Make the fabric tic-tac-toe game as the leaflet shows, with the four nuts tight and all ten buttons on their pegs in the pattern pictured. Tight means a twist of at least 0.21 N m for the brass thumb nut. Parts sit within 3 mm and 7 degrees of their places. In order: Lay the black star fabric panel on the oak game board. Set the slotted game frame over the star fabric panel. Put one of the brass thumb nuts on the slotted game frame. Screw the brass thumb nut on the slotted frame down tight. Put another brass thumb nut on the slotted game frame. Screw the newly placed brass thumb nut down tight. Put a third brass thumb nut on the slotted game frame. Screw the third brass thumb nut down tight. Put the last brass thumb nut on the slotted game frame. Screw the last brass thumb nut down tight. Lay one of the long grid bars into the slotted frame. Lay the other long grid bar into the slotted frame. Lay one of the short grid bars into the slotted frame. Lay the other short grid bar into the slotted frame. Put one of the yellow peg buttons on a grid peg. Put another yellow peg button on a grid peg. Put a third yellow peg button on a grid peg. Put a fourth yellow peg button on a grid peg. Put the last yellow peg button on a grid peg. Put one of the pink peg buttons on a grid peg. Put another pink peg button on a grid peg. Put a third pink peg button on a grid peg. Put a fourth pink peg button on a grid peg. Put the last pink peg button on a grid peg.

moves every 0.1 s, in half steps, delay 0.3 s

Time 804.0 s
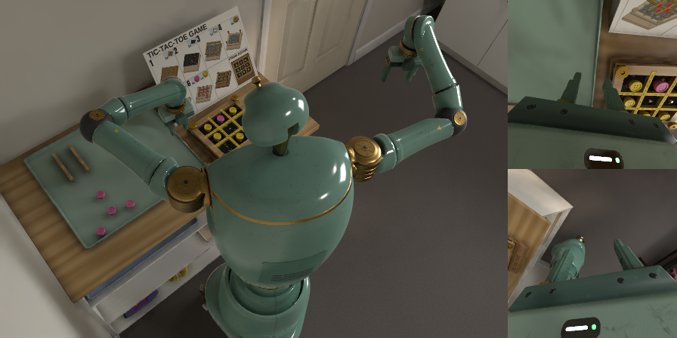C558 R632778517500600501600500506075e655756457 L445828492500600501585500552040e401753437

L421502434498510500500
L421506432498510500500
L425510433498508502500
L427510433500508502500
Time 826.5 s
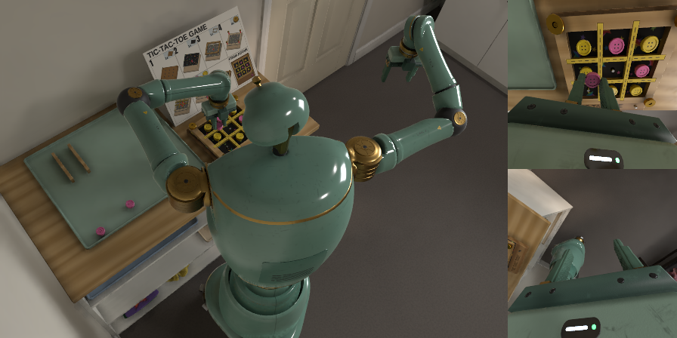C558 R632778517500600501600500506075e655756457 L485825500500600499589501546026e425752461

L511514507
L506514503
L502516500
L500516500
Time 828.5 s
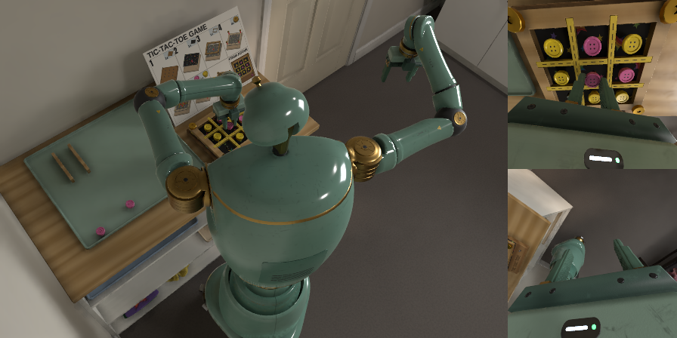C558 R632778517500600501600500506075e655756457 L492833505500600500589500546026e435758466

hold
L500504498
L500504498
L500504498
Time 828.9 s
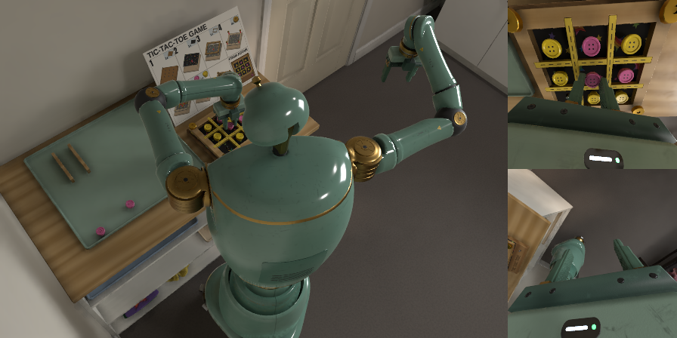C558 R632778517500600501600500506075e655756457 L493834506500600500589500546026e435758466

L500504500
L500504500
L500504498
L500502498
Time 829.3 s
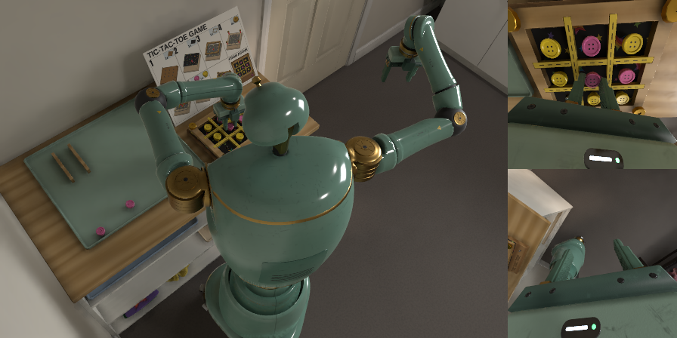C558 R632778517500600501600500506075e655756457 L493835505500600500589500546026e435759467

L500502498
L500502500
L500504502
L500504500
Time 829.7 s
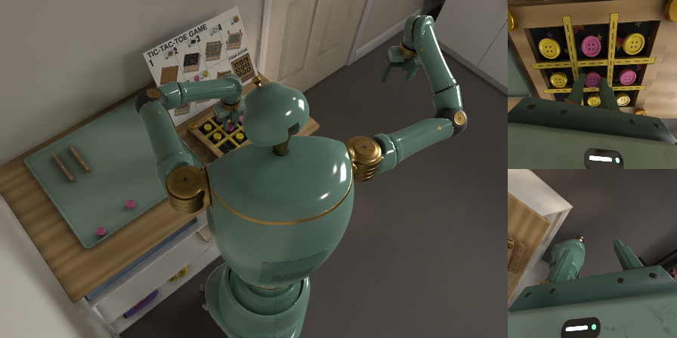C558 R632778517500600501600500506075e655756457 L493836505500600500589500546026e435760467

L500504500
L500504498
L500504498
L500500500
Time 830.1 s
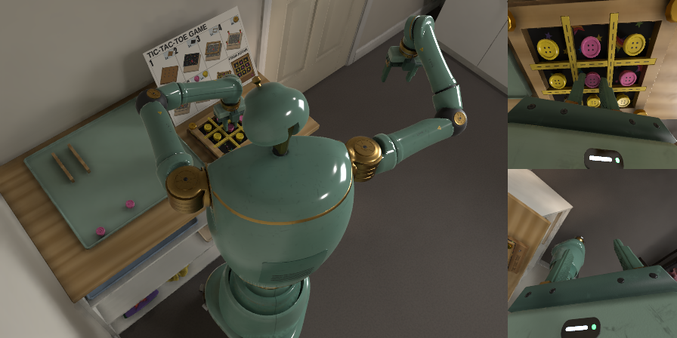C558 R632778517500600501600500506075e655756457 L493837506500600500589500546026e436760467

hold
hold
hold
hold
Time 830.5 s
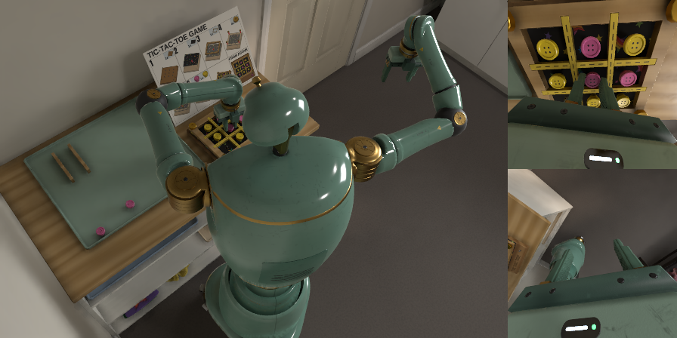C558 R632778517500600501600500506075e655756457 L493837506500600500589500546026e436760467

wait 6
L500500498500500500515
L500500498500500500510
hold
L500498500
hold
hold
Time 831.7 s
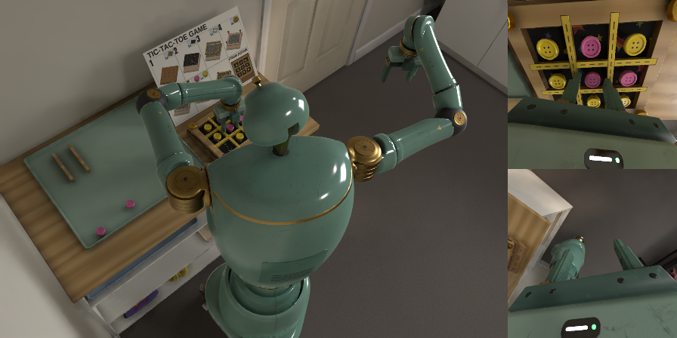C558 R632778517500600501600500506075e655756457 L493837505500600500589500546036e436761467

hold
L500490500
L500478500
L498470498
L495468495500502500500
L479468488500504500500
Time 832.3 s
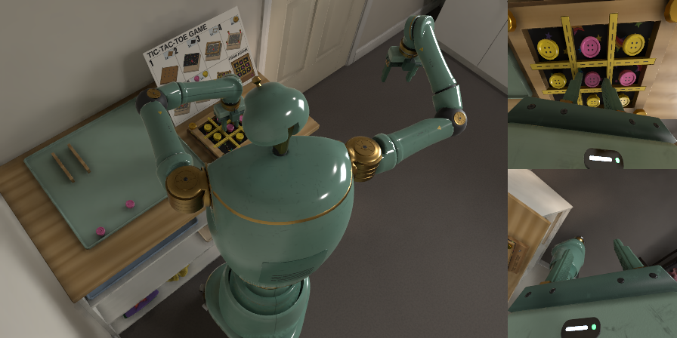C558 R632778517500600501600500506075e655756457 L493836506500600500589500546036e436760467

L462472479500506500504
L441484469500508500500
L426494463500510500500
L416498462500510500500
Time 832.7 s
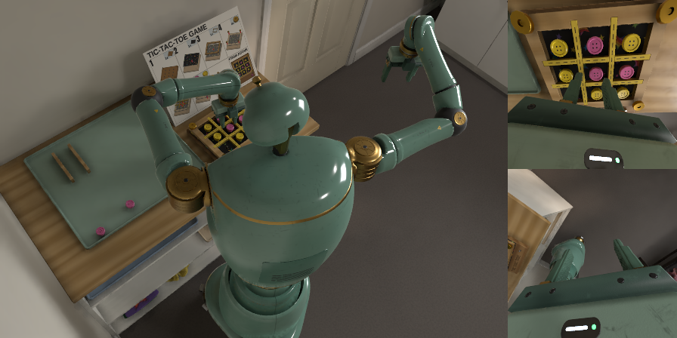C558 R632778517500600501600500506075e655756457 L490829504500600500590500544036e433756466

L412500460498508502500
L408502457498508502500
L405502455500510500500
L405498455500510500500
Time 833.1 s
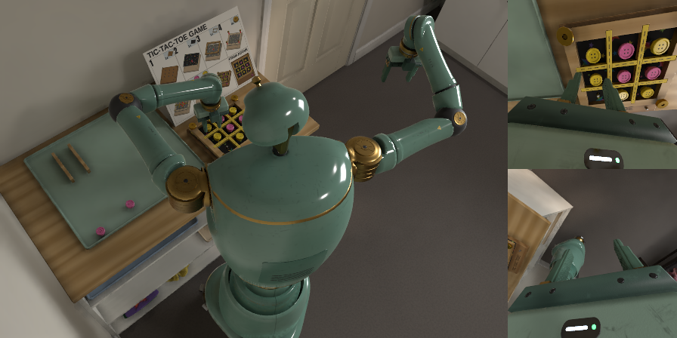C558 R631778517500600501600500506075e655756457 L475828497501600501593499538040e419754457

L407496453498510502500
L412496447498510502500
L414496442500510502500
L419498438500510502500
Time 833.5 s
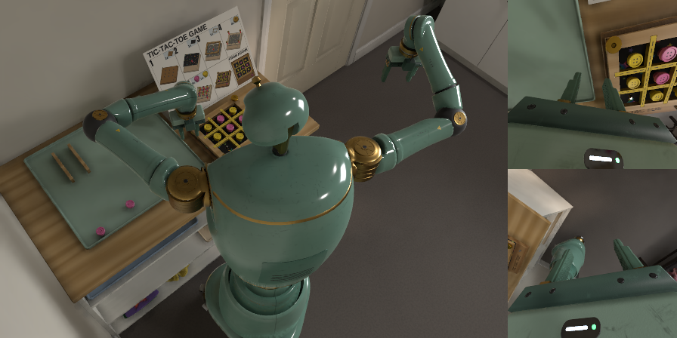C558 R631778517500600501600500506075e655756457 L455827487501600501595499531040e404755441

L423500435498510500500
L427504433498510500500
L432506430498510502500
L437506422500510502500
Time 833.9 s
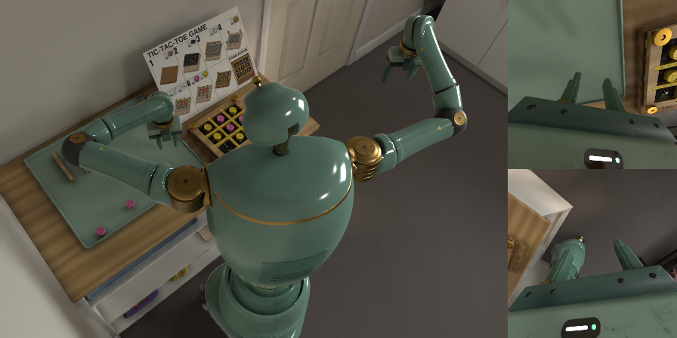C558 R631778517500600501600500506075e655756457 L438827475500600501597500524040e394756422

L440506414500510500500
L444506409498510500500
L450506408498510502500
L454508410498508502500
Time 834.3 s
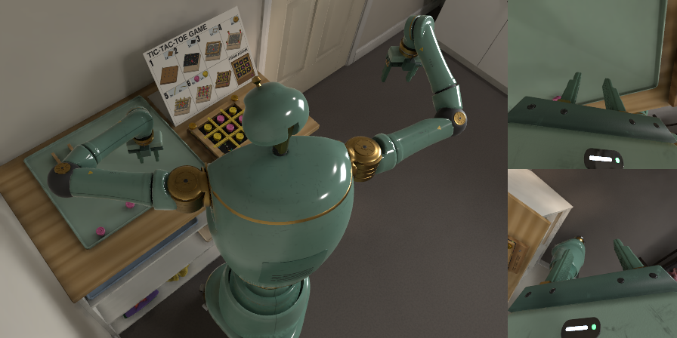C558 R631778517500600501600500506075e655756457 L424828459500600501599500517040e389759400

L458508414500508500500
L464510425500508500500e533512407
L471514436498508502500e529512427
L485522454498506502500
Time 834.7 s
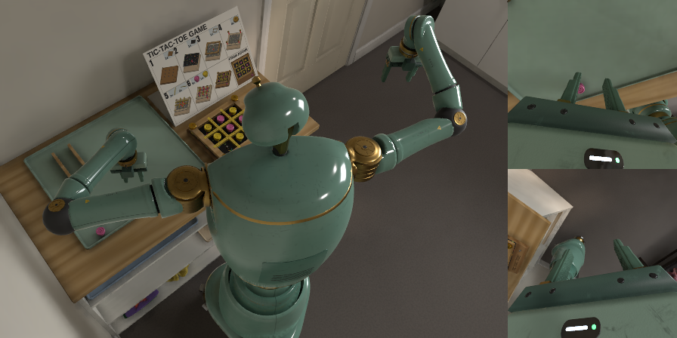C558 R632778517500600501600500506075e655756457 L414830440500600501600500510040e392761375

L498528470
L506534481
L509532489500502500500
L509526495
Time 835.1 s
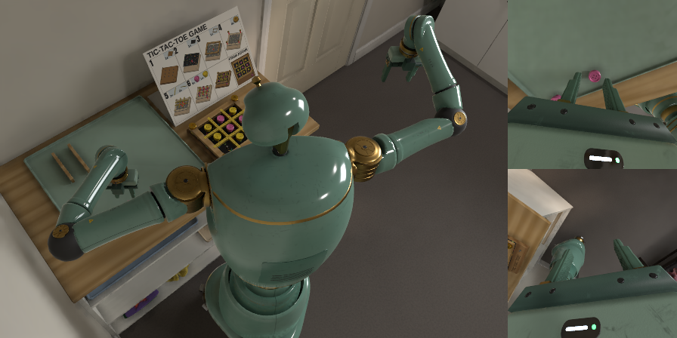C558 R632778517500600501600500506075e655756457 L409833428500600500600500505040e398763359

L504520498
L500516500
L500514498
L502508498
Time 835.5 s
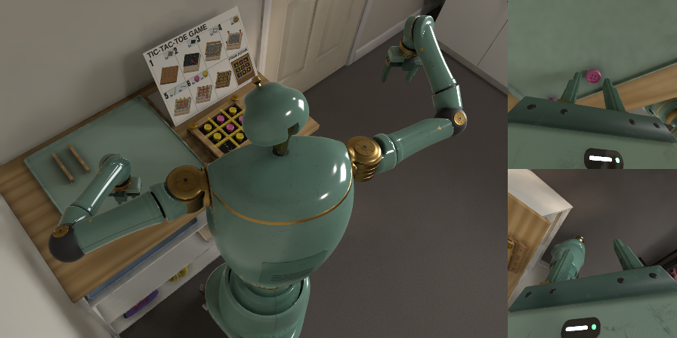C558 R631778517500600501600500506075e655756457 L411840426500600500600500504040e398763358

hold
hold
hold
hold
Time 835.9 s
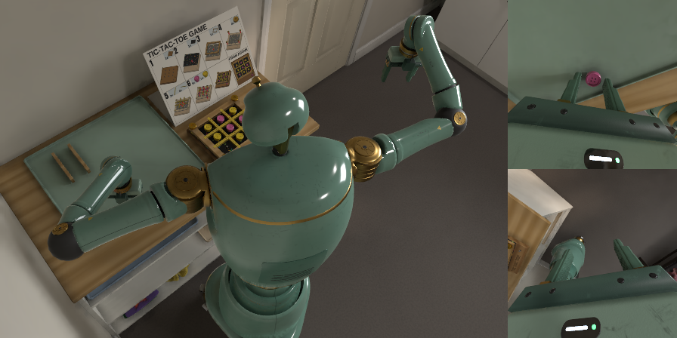C558 R631778517500600501600500506075e655756457 L411842426500600500600500504040e398763359

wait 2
L500502500
L502504502500500500494
L502504502
hold
L500500500500500500494
hold
L500500500500500500494
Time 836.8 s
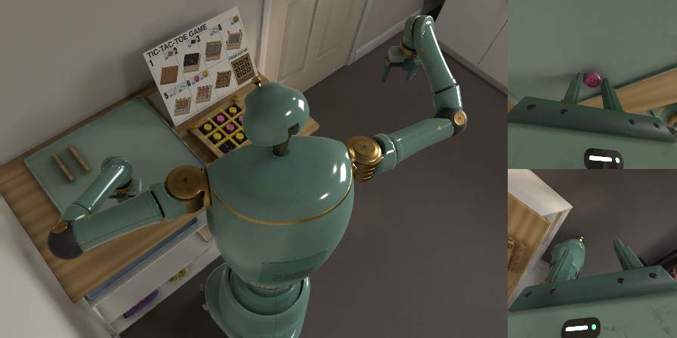C558 R631778517500600501600500506075e655756457 L411843427500600500600500504034e397763360

hold
hold
hold
L500498498500500500494
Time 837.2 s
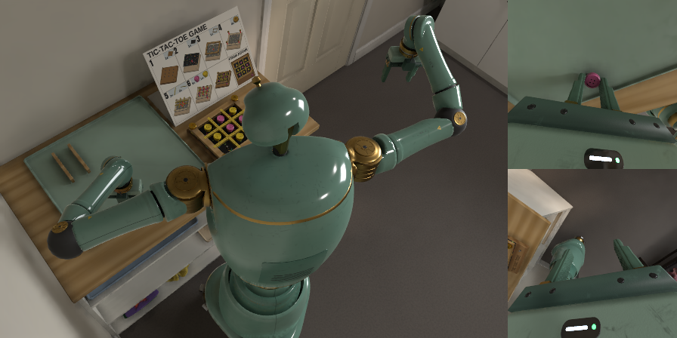C558 R631778517500600501600500506075e655756457 L411843427500600500600500504026e397763360

hold
hold
L500500500
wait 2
L502492500
L502482500e505506493
L500476500
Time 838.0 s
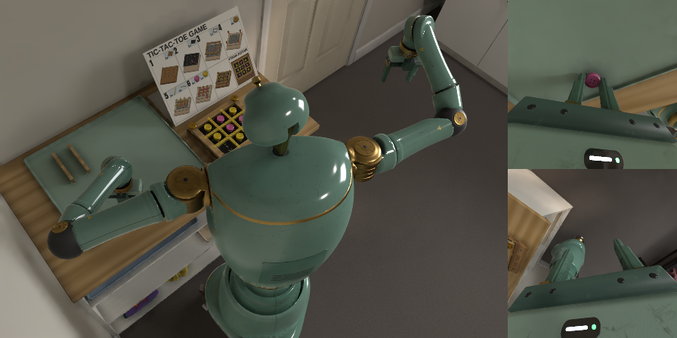C558 R631778517500600501600500506075e655756457 L411843427500600500600500504026e397763360

L496470502
L492462503500502500500
L491456509500504500500
L497456528500508500500
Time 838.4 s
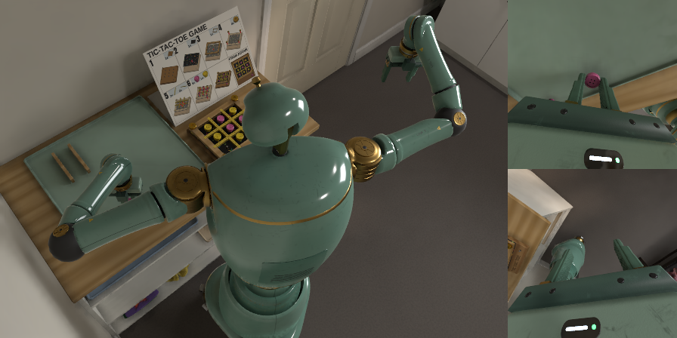C558 R631778517500600501600500506075e655756457 L411839427500600500600500504026e398763359

L504462551500514500500
L516476572500520500500
L528486584500522500500
L540490589500522500500
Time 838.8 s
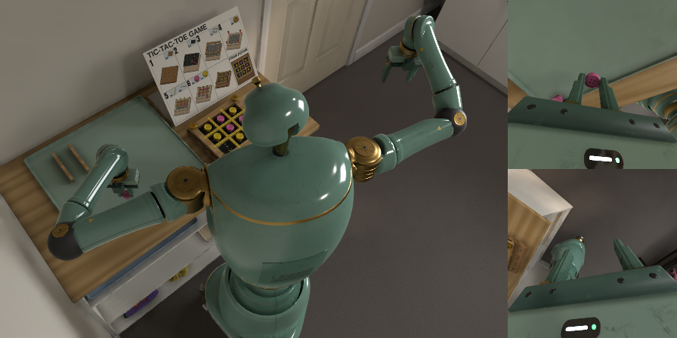C558 R632778517500600501600500506075e655756457 L410830431500600501600500499026e398762359

L546490588502524500500
L560492575502524500500e488488605
L575492561502524500500e496484602
L585494548502524498500e503486597
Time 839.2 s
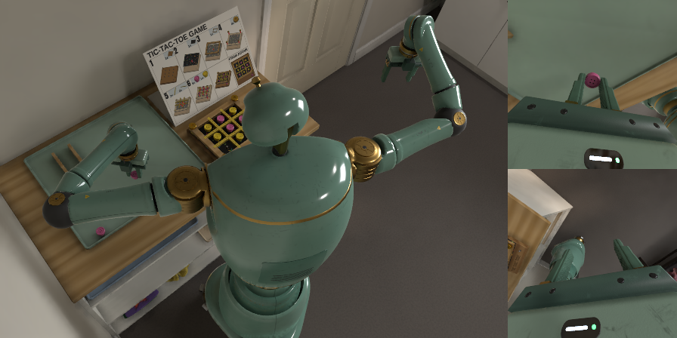C558 R631778517500600501600500506075e655756457 L416827449500600500599500484026e391761379

L590498539500522498500
L593500531500522498500
L598500526502522498500
L598502524502520498500
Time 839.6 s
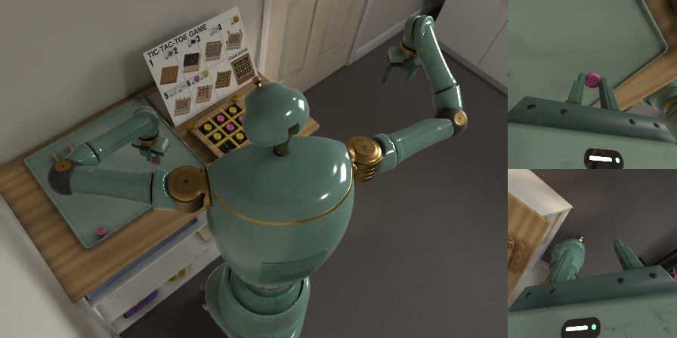C558 R632778517500600501600500506075e655756457 L432826461500600500594500466026e389758402

L597500528500520500500
L595500533500518500500
L593500535500516498500
L592500539500514498500
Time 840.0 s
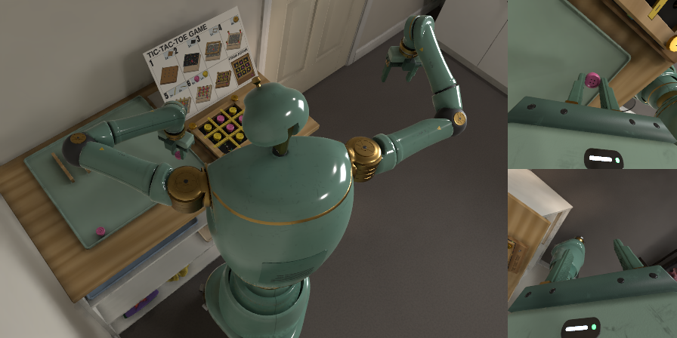C558 R632778517500600501600500506075e655756457 L452826467500600501588501453026e394757423

L592502541502514498500
L584500540502512498500
L574498535502510498500
L559498531500510498500
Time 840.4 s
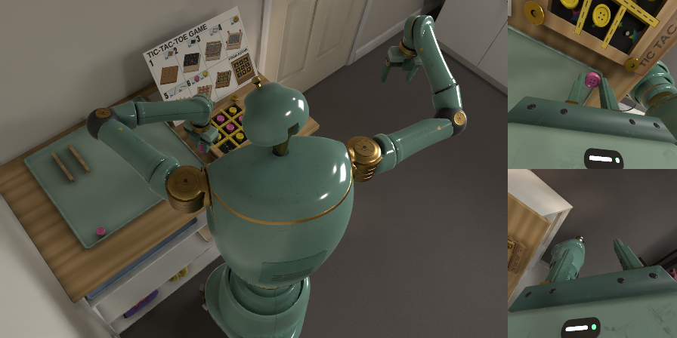C558 R631778517500600501600500506075e655756457 L472827475500600500582500442026e406756444

L543500525500508498500
L528504519
L519510510502502500500
L509514505
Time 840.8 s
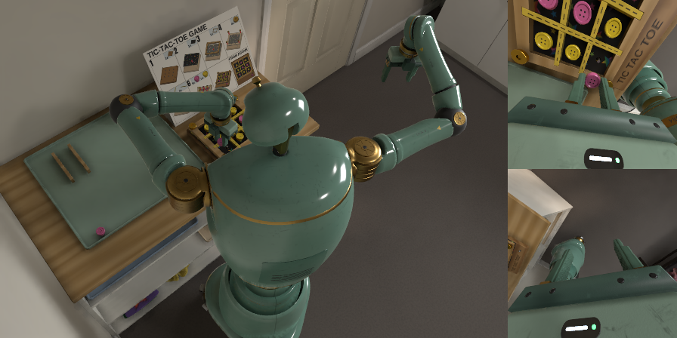C558 R632778517500600501600500506075e655756457 L487827483500600500577500436026e419756457

L504514502
L502514500
L500516500
L500516498
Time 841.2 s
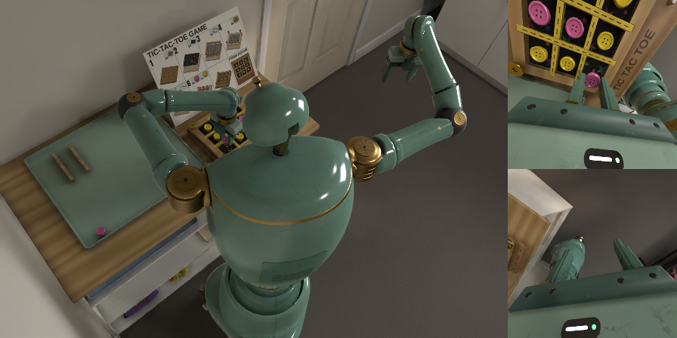C558 R632778517500600501600500506075e655756457 L490829485500600501576500435026e424758460

L500514498
hold
L500502500
hold
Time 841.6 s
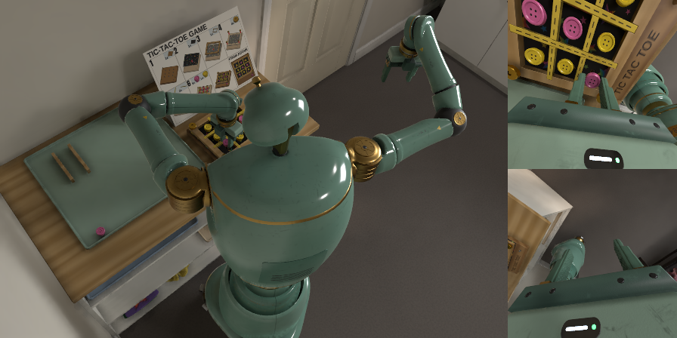C558 R632778517500600501600500506075e655756457 L490832485500600501576500435026e424760461

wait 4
L500500498
L500502496
L500504496
hold
L498502498
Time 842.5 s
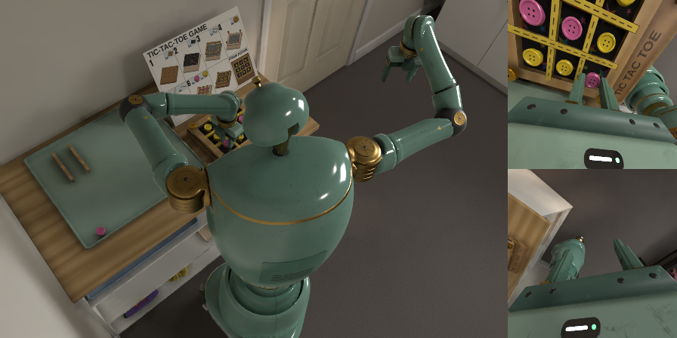C558 R632778517500600501600500506075e655756457 L490833485500600501576500435026e424761461

L498502500
L498504500
hold
L500500500
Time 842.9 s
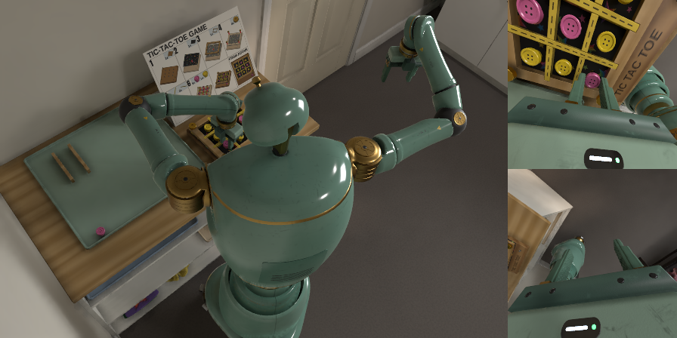C558 R632778517500600501600500506075e655756457 L490834485500600501576500435026e424761461

L500500498
hold
hold
hold
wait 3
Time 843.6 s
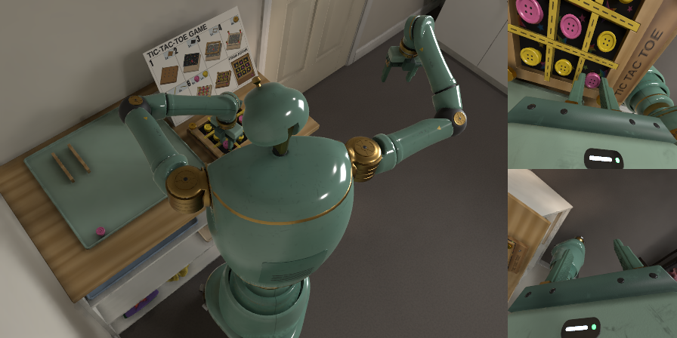C558 R632778517500600501600500506075e655756457 L490834485500600501576500435026e424761460

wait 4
L500500500
L500500502
L502500502
hold
hold
L498502500
hold
L498502500
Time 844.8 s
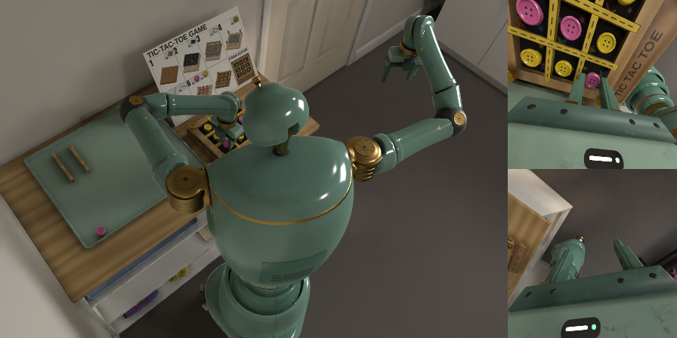C558 R632778517500600501600500506075e655756457 L491834485500600501576500435026e424762461

L498504500
hold
L498504500
L498504500
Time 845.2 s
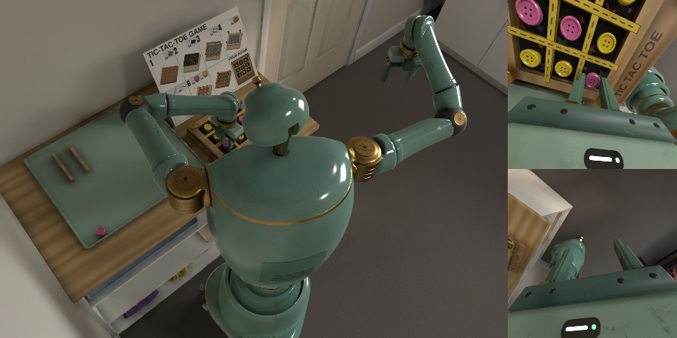C558 R632778517500600501600500506075e655756457 L491835485501600501576500435026e424762461

L498504500
L498504500
L498504500
L500504500
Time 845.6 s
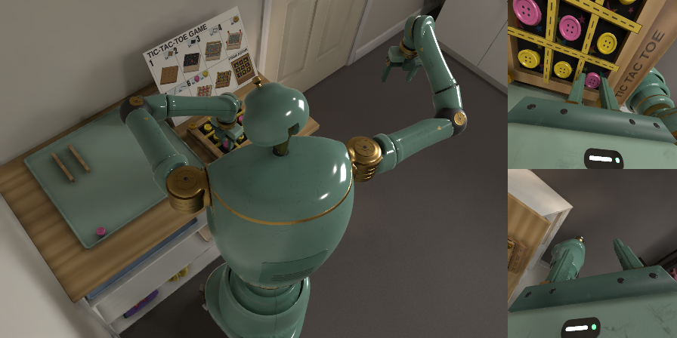C558 R632778517500600501600500506075e655756457 L491836485501600501576500435026e424763461

hold
L500502500
L498502500
hold
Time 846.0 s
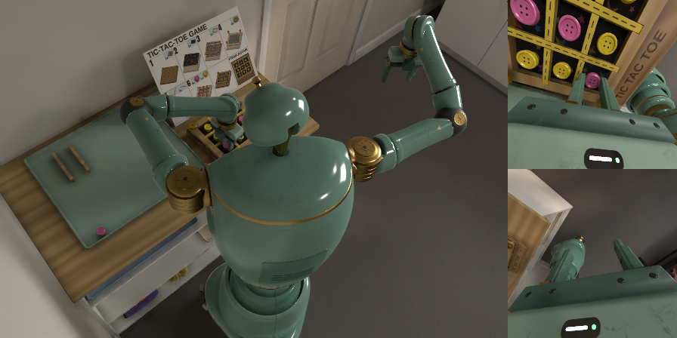C558 R632778517500600501600500506075e655756457 L491837485500600501576500435026e424763461

hold
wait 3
L498500500500502500514
L498500500500502500510
hold
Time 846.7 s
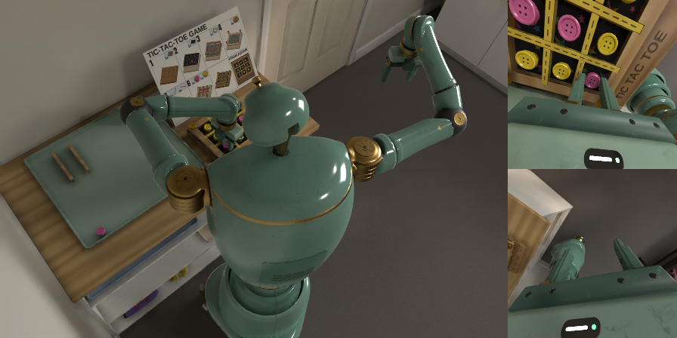C558 R632778517500600501600500506075e655756457 L491837485501600501576500435026e424763461

hold
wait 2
L500490498
L500480500
L500474500500502500500
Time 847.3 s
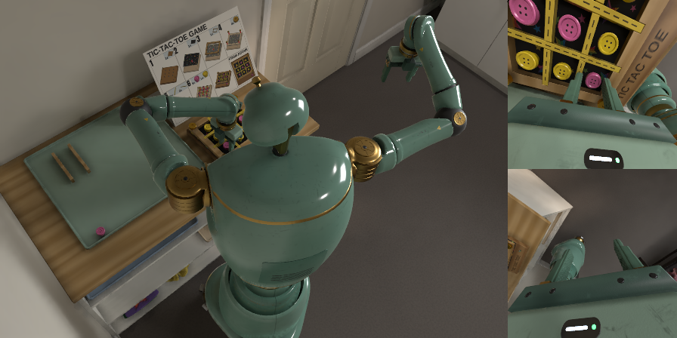C558 R632778517500600501600500506075e655756457 L490837485501600501576500434036e424764461

L498472500500504500500
L488470497500512500500
L475470493500520500504
L450478484500524500500
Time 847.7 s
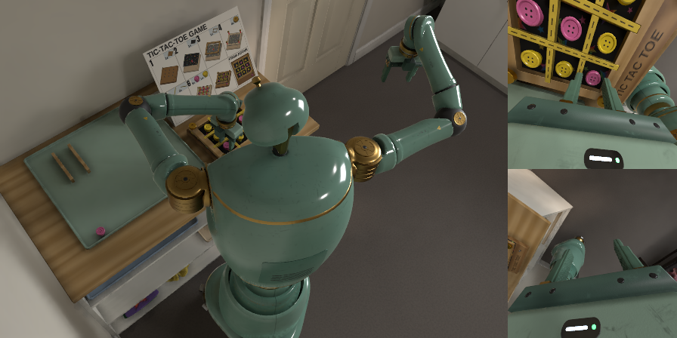C558 R632778517500600501600500506075e655756457 L490834485501600501575500434036e424761461

L426488475500526500497
L411496471500526502500
L407502471500526502500
L403506470500528502500
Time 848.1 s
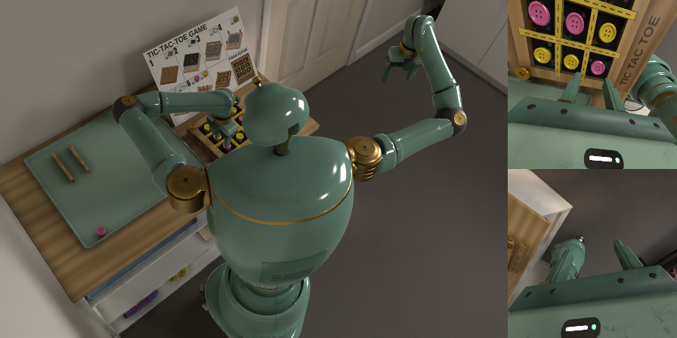C558 R632778517500600501600500506075e655756457 L485828484501600501566500425040e419758457

L401506470498528500500
L401502470498528500500
L401496470500528502505
L401496470500528502500
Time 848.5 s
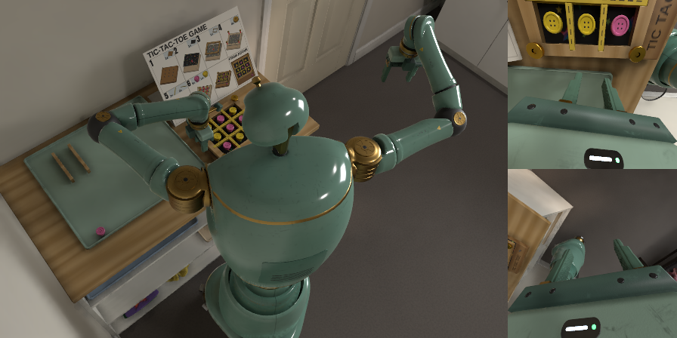C558 R632778517500600501600500506075e655756457 L466828478501600501550501414038e404760441

L401498468500528502500
L404500463500530502500
L409500455500532502500
L414500446500532500500
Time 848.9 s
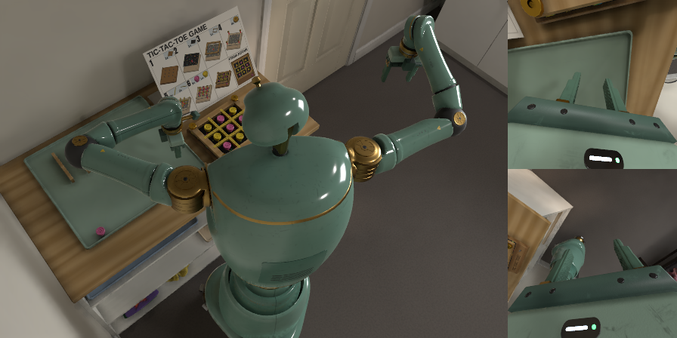C558 R632778517500600501600500506075e655756457 L445828472501600501531500405043e393761421

L416498442500532500503
L421500436500532502500
L428504431500532502495
L434504424500532502500
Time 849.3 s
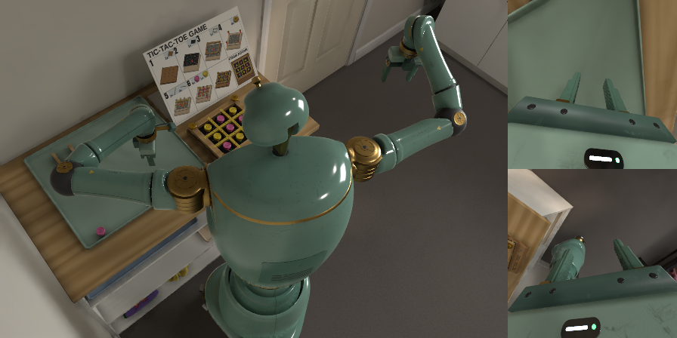C558 R632778517500600501600500506075e655756457 L425828462501600501509501400043e389761400

L439504418500532502500
L448504411498532502500e528496401
L455504406498530500500
L459508403500530500500
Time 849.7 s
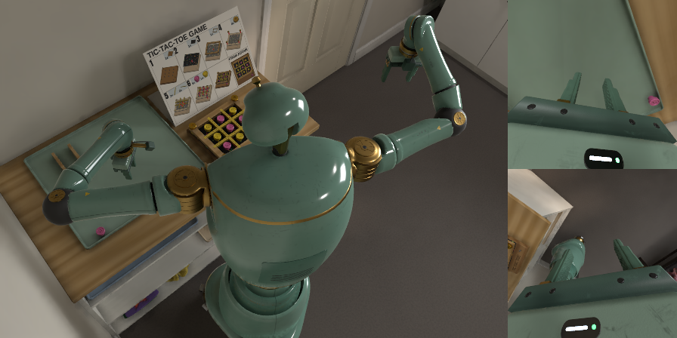C558 R631778517500600501600500506075e655756457 L410829448501600501486501401041e391760378

L459510401500530500500
L465508405500530502500e556504414
L470504412500530502500e557508426
L473504420498526500500e551508440
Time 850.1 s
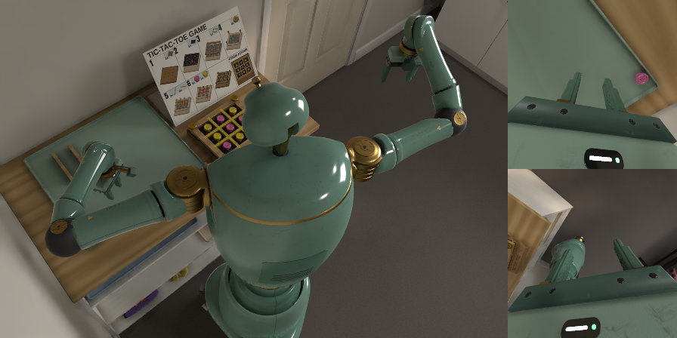C558 R631778517500600501600500506075e655756457 L400830428501600501464501407041e399759357

L476508431498522500500e546508453
L484518450500518500500
L494528469500514500500
L500534484
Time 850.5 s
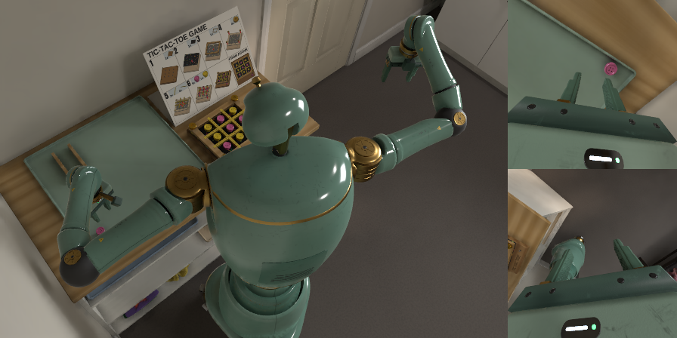C558 R632778517500600501600500506075e655756457 L393831409500600500445501416041e411760341

L503534492500504502500
L502526498
L500520500e498512504
L498518498e498512504
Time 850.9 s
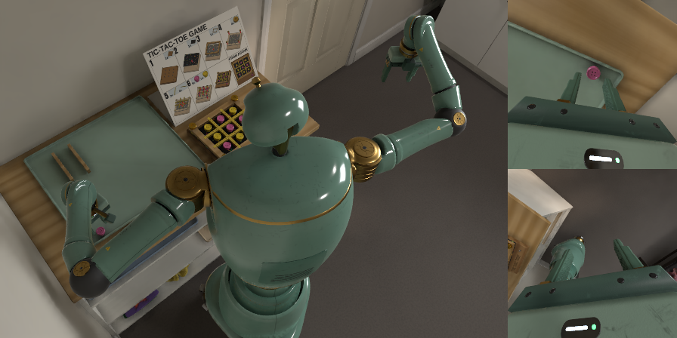C558 R632778517500600501600500506075e655757457 L391837402501600500437501422041e416762336

L500514500e498508504
L500508500500500500500e498504502
hold
hold
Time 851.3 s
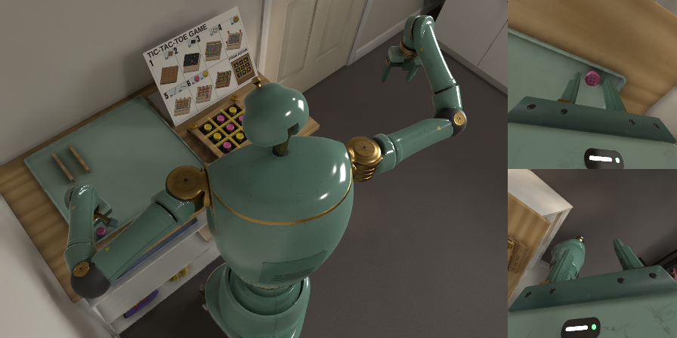C558 R632778517500600501600500506075e655756457 L391842401500600500436500423041e416764337

hold
hold
hold
hold
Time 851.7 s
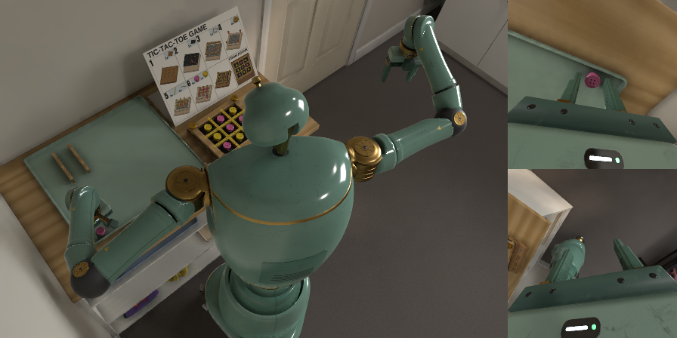C558 R631778517500600501600500506075e655756457 L391843401500600500436500423041e415765337

L500500500500500500494
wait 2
L500498500500500500494
hold
L500500498500500500494
